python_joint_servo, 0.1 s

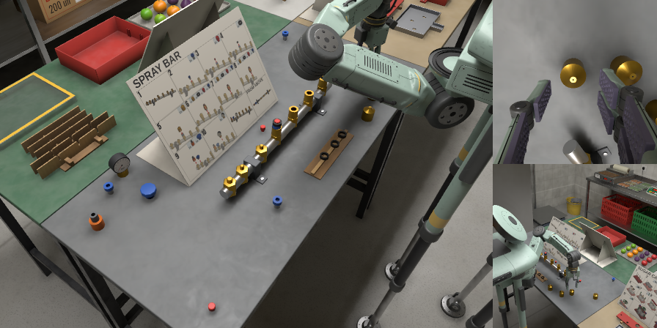R joints -42 111 70 135 -119 -89 -156, 486 -161 76, -1 1 -100, -86 50 1, 52. Torso joints 615. Base. Camera 177 935 830, 37 -55 -75, -83 -56 0
arm.servo_j([-0.739, 1.940, 1.222, 2.353, -2.079, -1.549, -2.716])
arm.gripper.move(0.052)
torso.move(0.615)
base.move(0.000, 0.000, 0.000)

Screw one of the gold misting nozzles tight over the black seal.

arm.servo_j([-0.730, 1.931, 1.244, 2.364, -2.051, -1.530, -2.719])
